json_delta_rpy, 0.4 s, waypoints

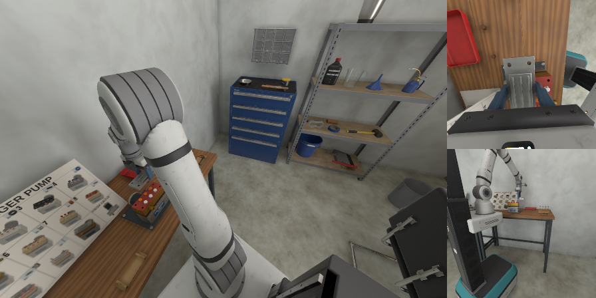R 529 -31 975, 0 -1 -100, -94 -33 0, 56. Base. Head -51 40. Camera -22 84 1496, 48 -59 -64, -77 -63 0

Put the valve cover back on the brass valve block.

{"arm": {"position": {"x": -68.2, "y": 38.5, "z": -7.6}, "rotation": {"roll": 0.3, "pitch": 0.3, "yaw": 0.6}, "grip": 0.42}, "base": {"forward": -0.2, "left": 0.0, "turn_left": 0.0}}
